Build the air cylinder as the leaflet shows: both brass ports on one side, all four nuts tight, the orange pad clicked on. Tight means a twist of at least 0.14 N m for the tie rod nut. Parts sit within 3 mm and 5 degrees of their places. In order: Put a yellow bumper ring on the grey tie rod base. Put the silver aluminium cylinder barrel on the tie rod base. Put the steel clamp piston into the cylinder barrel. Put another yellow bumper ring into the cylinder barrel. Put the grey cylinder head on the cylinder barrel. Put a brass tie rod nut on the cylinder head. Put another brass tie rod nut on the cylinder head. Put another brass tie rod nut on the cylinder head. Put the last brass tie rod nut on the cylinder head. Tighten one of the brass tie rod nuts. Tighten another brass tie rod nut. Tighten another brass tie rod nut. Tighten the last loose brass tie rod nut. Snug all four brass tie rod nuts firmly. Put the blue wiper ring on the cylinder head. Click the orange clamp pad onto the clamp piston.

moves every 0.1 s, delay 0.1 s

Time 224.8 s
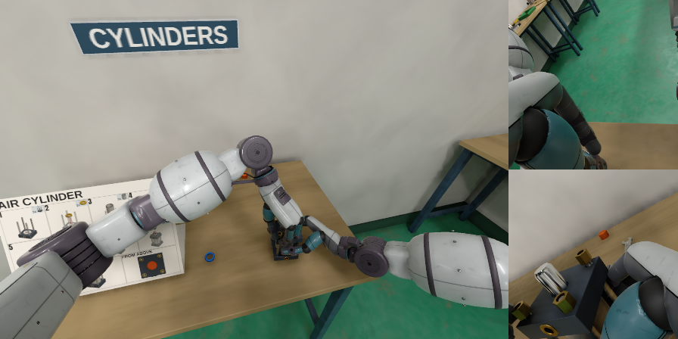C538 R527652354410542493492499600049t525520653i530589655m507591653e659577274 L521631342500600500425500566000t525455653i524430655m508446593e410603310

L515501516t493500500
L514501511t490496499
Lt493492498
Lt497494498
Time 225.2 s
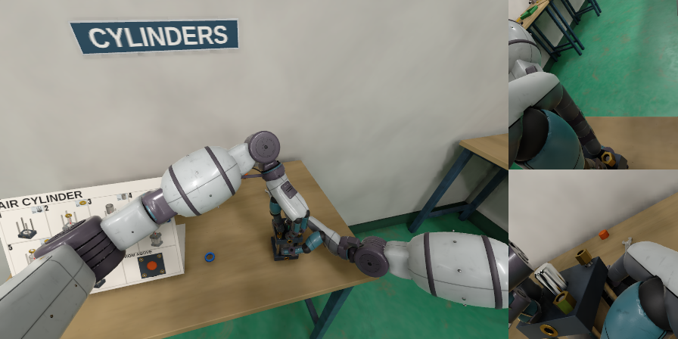C538 R527652353410542493491499600049t525520653i530589655m507590653e659576274 L526631347500600500425500566000t520457654i524429655m508446593e416602313

Lt501498500
Lt503500500
hold
hold
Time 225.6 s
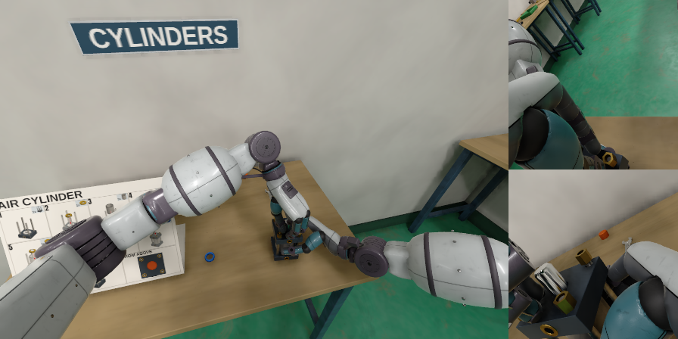C538 R527652353410542493491499600049t524520653i530589655m507591653e659577274 L526631347500600500425500566000t520454653i524429655m508446593e417602313

L500501502t501501500
L499501502
hold
Lt501501501
hold
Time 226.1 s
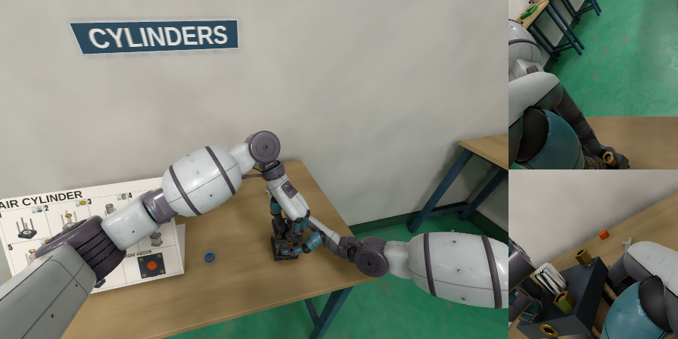C538 R527652353410542493491499600049t524520653i530589655m507591653e659577274 L526631347500600500425500566000t521455653i524429655m508446593e416602313

L496501505
L488501511e493494501
L484501509
L486501497
L487502487i500502500
